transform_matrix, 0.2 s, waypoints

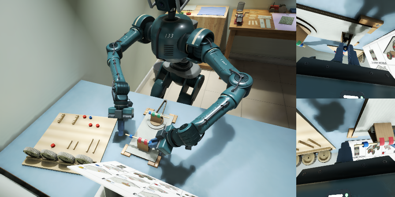R 618 183 68, 52 40 -75, -61 79 0, 0. L 557 331 69, 25 -66 -71, 93 36 -1, 14. Base. Camera 805 630 712, -47 -55 -69, -71 70 -9
right matrix: -0.593 -0.614 0.522 0.618 -0.463 0.790 0.403 0.183 -0.659 -0.002 -0.752 0.068; gripper: 0.000
left matrix: -0.260 0.932 0.251 0.557 0.658 0.361 -0.661 0.331 -0.707 -0.006 -0.707 0.069; gripper: 0.014
base: 0.000 0.000 0.000

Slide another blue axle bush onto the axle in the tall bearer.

right matrix: -0.593 -0.613 0.522 0.618 -0.462 0.790 0.403 0.184 -0.659 -0.002 -0.752 0.068; gripper: 0.001
left matrix: -0.260 0.933 0.251 0.557 0.658 0.361 -0.660 0.331 -0.706 -0.006 -0.708 0.069; gripper: 0.008
base: 0.000 0.000 0.001
